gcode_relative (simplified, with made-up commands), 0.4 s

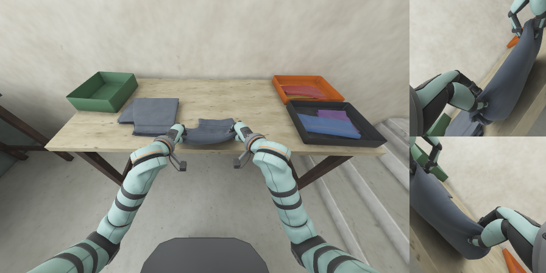R 516 -110 914, 50 14 -85, 82 24 52, 5, tips 13 27 105, 20 44 106, 5 45 106. L 509 80 911, 51 -15 -85, -81 24 -53, 3, tips 14 -26 105, 18 -42 105, 2 -40 105. Base. Head 0 40. Camera 170 0 1317, 64 0 -77, 0 -100 0

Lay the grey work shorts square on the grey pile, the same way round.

T1 G91 G1 X0.8 Y0.1 Z7.0 A-0.5 B1.3 C0.0 S0.0
T2 G91 G1 X1.3 Y0.2 Z7.4 A0.5 B1.3 C0.4 S0.0
